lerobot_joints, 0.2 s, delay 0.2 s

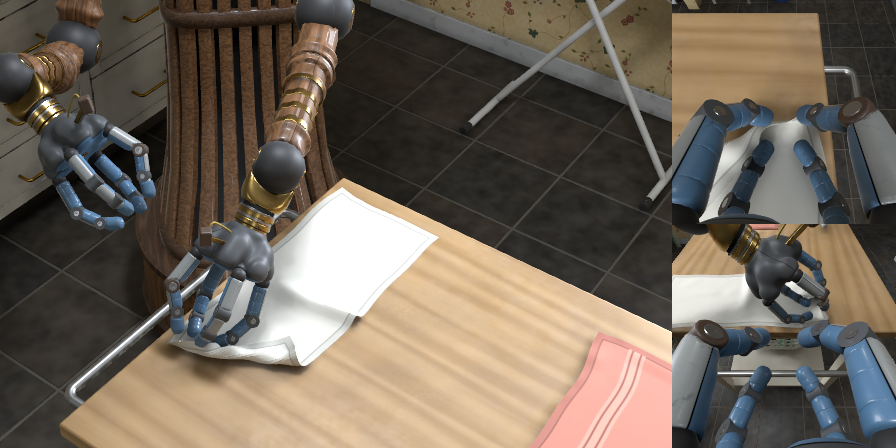R joints 43 21 -29 103 58 -81 90, 779 -262 997, 61 61 -50, 25 -75 -61, 51, tips 0 -35 179, 35 0 179, 0 35 179, -35 0 179. L joints -21 51 5 41 21 -51 100, 971 -171 892, 51 -51 -69, -15 -85 51, 44, tips 0 33 179, 30 0 178, 0 -31 179, -30 0 179. Torso joints 391. Camera 2173 -187 2167, -74 14 -66, 16 99 2
{"right_j1.pos": 43.2, "right_j2.pos": 20.9, "right_j3.pos": -28.6, "right_j4.pos": 103.3, "right_j5.pos": 57.7, "right_j6.pos": -80.6, "right_j7.pos": 89.6, "right_grip.pos": 26, "right_thumb_x.pos": 0.0, "right_thumb_y.pos": -35.1, "right_thumb_z.pos": 179.1, "right_index_x.pos": 34.6, "right_index_y.pos": 0.0, "right_index_z.pos": 178.9, "right_middle_x.pos": 0.0, "right_middle_y.pos": 35.2, "right_middle_z.pos": 179.0, "right_ring_x.pos": -35.3, "right_ring_y.pos": -0.2, "right_ring_z.pos": 178.9, "left_j1.pos": -21.5, "left_j2.pos": 51.2, "left_j3.pos": 4.7, "left_j4.pos": 40.6, "left_j5.pos": 20.6, "left_j6.pos": -51.0, "left_j7.pos": 100.0, "left_grip.pos": 22, "left_thumb_x.pos": 0.0, "left_thumb_y.pos": 32.9, "left_thumb_z.pos": 179.0, "left_index_x.pos": 30.2, "left_index_y.pos": 0.3, "left_index_z.pos": 177.8, "left_middle_x.pos": 0.0, "left_middle_y.pos": -30.7, "left_middle_z.pos": 179.2, "left_ring_x.pos": -30.1, "left_ring_y.pos": 0.2, "left_ring_z.pos": 178.5, "t1.pos": 390.5}

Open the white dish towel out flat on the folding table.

{"right_j1.pos": 43.1, "right_j2.pos": 21.0, "right_j3.pos": -28.6, "right_j4.pos": 103.1, "right_j5.pos": 57.7, "right_j6.pos": -80.5, "right_j7.pos": 89.6, "right_grip.pos": 26, "right_thumb_x.pos": 0.0, "right_thumb_y.pos": -35.1, "right_thumb_z.pos": 179.1, "right_index_x.pos": 34.7, "right_index_y.pos": 0.0, "right_index_z.pos": 178.8, "right_middle_x.pos": -0.5, "right_middle_y.pos": 35.2, "right_middle_z.pos": 178.8, "right_ring_x.pos": -35.0, "right_ring_y.pos": -0.2, "right_ring_z.pos": 178.7, "left_j1.pos": -21.4, "left_j2.pos": 51.4, "left_j3.pos": 4.8, "left_j4.pos": 40.0, "left_j5.pos": 20.7, "left_j6.pos": -50.8, "left_j7.pos": 99.7, "left_grip.pos": 34, "left_thumb_x.pos": 0.0, "left_thumb_y.pos": 39.6, "left_thumb_z.pos": 179.1, "left_index_x.pos": 40.0, "left_index_y.pos": -0.2, "left_index_z.pos": 178.3, "left_middle_x.pos": 0.7, "left_middle_y.pos": -46.2, "left_middle_z.pos": 179.8, "left_ring_x.pos": -45.3, "left_ring_y.pos": 0.3, "left_ring_z.pos": 180.0, "t1.pos": 390.3}
